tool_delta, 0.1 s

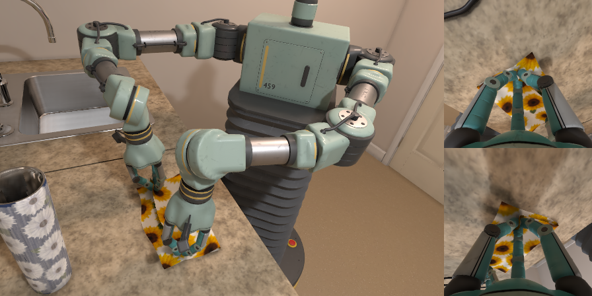R -122 525 557, 16 99 7, 89 -17 42, 0, tips 0 -6 149, 6 6 148, -7 5 149. L -30 522 373, -13 99 -5, -89 -14 -43, 0, tips 0 8 149, 4 -5 148, -7 -4 149. Camera 547, 6 58 81, 100 -10 0

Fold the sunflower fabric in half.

R500498502499500500504t500513493i486489490m517489489 L501501503500500500504t500486493i486511491m516510490
